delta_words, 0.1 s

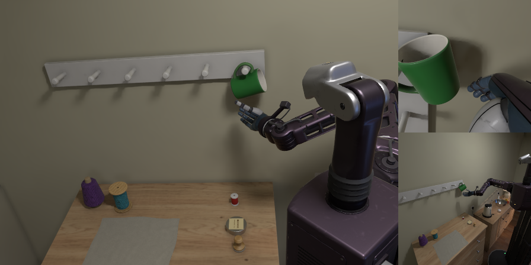R 62 622 1074, -78 -38 51, 21 61 77, 81, tips 13 -17 100, 18 96 101, 3 96 101, -11 97 98, -24 94 81. Camera 1059, -6 55 83, 99 11 0

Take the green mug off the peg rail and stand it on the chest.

R right 30 down 8 away 22 tipnear 3 cw 10 tipleft 3t500500499i500500500m500500500r500500501
